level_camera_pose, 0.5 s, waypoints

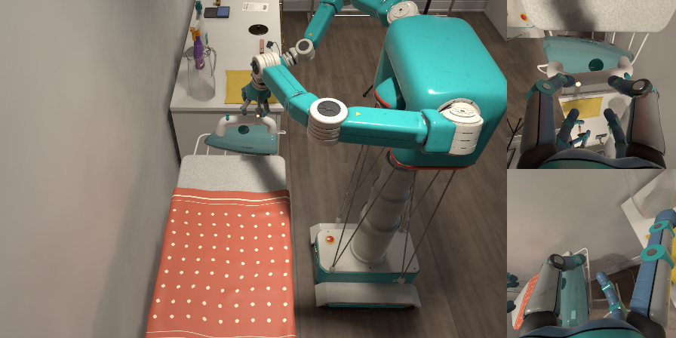R 3 930 1293, -88 39 -26, 39 92 6, 27, tips 0 -20 123, 96 0 109, 0 20 123, -96 0 109. L -7 878 1062, -18 95 27, -71 6 -71, 64, tips 0 40 123, 40 0 123, 0 -37 123, -37 0 123. Camera 1944, -1 75 66, 100 1 0
R501732573412539474539592506027t500500500i500500500m500500500r500500500 L498719515482595527429506429064t500500500i500500500m500500500r500500500

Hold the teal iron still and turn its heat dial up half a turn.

Ri501500500r499500499 L502712512482595527429507430105t500520500i519500500m500479500r478500500
